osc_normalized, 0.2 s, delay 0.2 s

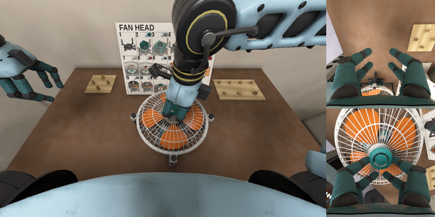R 295 -47 167, 2 -1 -100, 86 -51 2, 44, tips 19 -29 131, 19 31 131, -19 13 127, -19 -13 127. L 345 351 196, 0 0 -100, 100 -3 0, 36, tips 19 26 131, 19 -26 131, -19 -26 131, -19 26 131. Base. Head 0 57. Camera 122 2 445, 54 0 -84, 0 -100 0

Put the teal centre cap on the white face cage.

[0.000, 0.005, -0.002, 0.004, 0.000, 0.000, 0.46, 0.000, -0.029, 0.011, 0.003, 0.044, 0.016, 0.000, 0.048, 0.013, 0.000, -0.041, 0.013, 0.000, 0.000, 0.000, 0.000, 0.000, 0.000, 0.35, 0.000, 0.000, 0.000, 0.000, 0.000, 0.000, 0.000, 0.000, 0.000, 0.000, 0.000, 0.000, 0.000, 0.000, 0.000, 0.000, 0.000]
